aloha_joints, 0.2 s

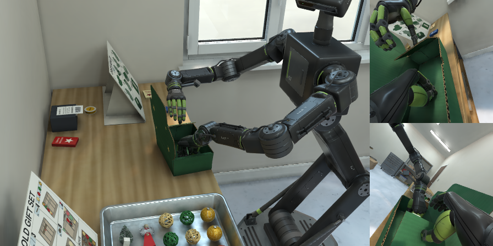R joints 45 33 -39 72 120 -68 -78, 526 -93 941, 5 62 -79, 6 78 62, 62, tips 15 8 124, 21 85 125, 4 86 125, -13 86 122, -28 88 110. L joints 70 28 -98 86 73 -31 0, 503 6 816, 3 -6 -100, -47 88 -6, 0, tips 15 -52 120, 22 -46 124, 6 -50 124, -13 -50 121, -28 -53 110. Torso joints 443. Base. Camera 806 1357 1791, -17 -85 -51, -98 19 2
[1.226, 0.491, -1.711, 1.498, 1.278, -0.545, -0.002, 0.00, 0.015, -0.052, 0.120, 0.022, -0.046, 0.124, 0.006, -0.050, 0.124, -0.013, -0.050, 0.121, -0.028, -0.053, 0.110, 0.777, 0.572, -0.686, 1.252, 2.092, -1.193, -1.363, 0.65, 0.015, 0.008, 0.124, 0.021, 0.085, 0.125, 0.004, 0.086, 0.125, -0.013, 0.086, 0.122, -0.028, 0.088, 0.110, 0.443, 0.000, 0.000, 0.000]

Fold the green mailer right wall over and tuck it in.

[1.216, 0.489, -1.719, 1.487, 1.276, -0.544, -0.008, 0.00, 0.021, -0.080, 0.101, 0.019, -0.028, 0.113, 0.005, -0.039, 0.119, -0.013, -0.051, 0.121, -0.028, -0.053, 0.110, 0.756, 0.603, -0.646, 1.246, 2.115, -1.211, -1.395, 0.63, 0.016, 0.009, 0.124, 0.021, 0.086, 0.125, 0.004, 0.085, 0.125, -0.013, 0.086, 0.122, -0.028, 0.089, 0.109, 0.443, 0.000, 0.000, 0.000]
